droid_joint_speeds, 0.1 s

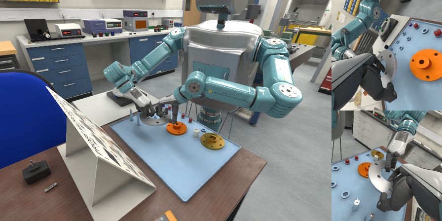R joints 65 23 -35 79 83 -98 -41, 528 -122 96, -26 2 -97, 8 100 0, 20, tips 16 22 107, 17 70 108, 6 45 63. L joints 84 23 -76 98 76 -58 -29, 520 -25 98, 26 -2 -97, 8 100 0, 22, tips 17 -21 107, 17 -71 108, 7 -45 63. Torso joints 196. Base. Camera 991 308 514, -69 -48 -53, -59 81 3

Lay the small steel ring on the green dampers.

[-0.01, 0.01, 0.01, 0.01, 0.01, 0.00, 0.00, 0.94, 0.000, 0.000, 0.000, 0.000, 0.000, 0.000, 0.000, 0.000, 0.000, 0.00, -0.01, 0.00, 0.00, -0.01, 0.00, 0.01, 0.93, 0.000, 0.000, 0.000, 0.000, 0.000, 0.000, 0.000, 0.000, 0.000, 0.000, -0.001, -0.003, 0.00]
